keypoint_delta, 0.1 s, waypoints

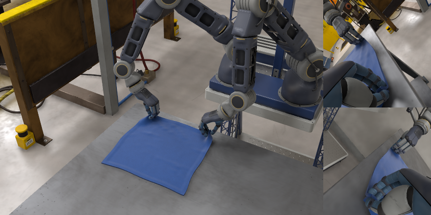R -64 955 1251, 1 100 0, 84 -1 -54, 4, tips 13 33 102, 18 49 104, 4 51 104, -10 48 102. L 161 956 1130, 0 100 0, 92 0 -38, 5, tips 13 -33 102, 17 -49 104, 4 -52 104, -10 -49 102. Camera 1779, -1 60 80, 100 2 0

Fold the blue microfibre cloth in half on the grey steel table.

R492461484504500499496500503t501504499i500495499m500498500r500499500 L492462484495499502503499498t500497499i500503500m500502500r500501500
